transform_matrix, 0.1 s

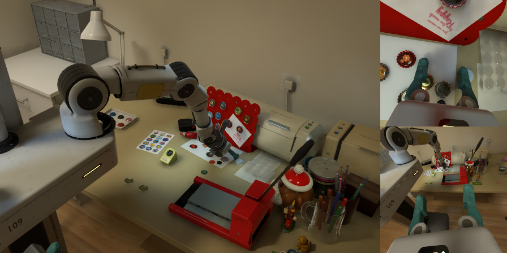R 370 -125 407, -21 95 -23, 97 24 7, 72. L 197 709 17, 18 62 -76, 96 -26 2, 57. Camera 714 -315 875, -48 69 -54, 83 56 0
right matrix: -0.123 0.969 -0.215 0.370 0.211 0.237 0.948 -0.125 0.970 0.071 -0.234 0.407; gripper: 0.072
left matrix: 0.190 0.965 0.181 0.197 0.739 -0.262 0.621 0.709 0.647 0.016 -0.762 0.017; gripper: 0.057

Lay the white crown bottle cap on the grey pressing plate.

right matrix: -0.124 0.969 -0.215 0.371 0.210 0.237 0.948 -0.125 0.970 0.072 -0.233 0.407
left matrix: 0.190 0.965 0.181 0.201 0.739 -0.262 0.620 0.709 0.646 0.015 -0.763 0.020; gripper: 0.053
